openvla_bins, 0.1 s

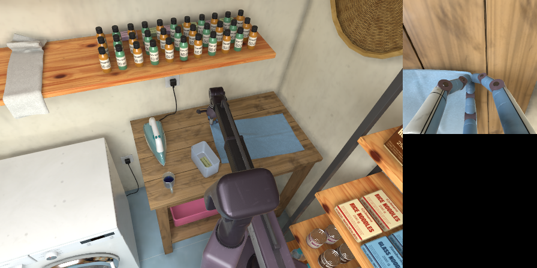R 66 -70 1623, -5 58 82, 33 -76 56, 1, tips 0 -5 147, 9 7 148, -8 6 147. Camera 1250, 4 -64 -77

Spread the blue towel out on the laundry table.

128 128 128 128 128 128 94 128 128 128 128 128 128 128 128 128
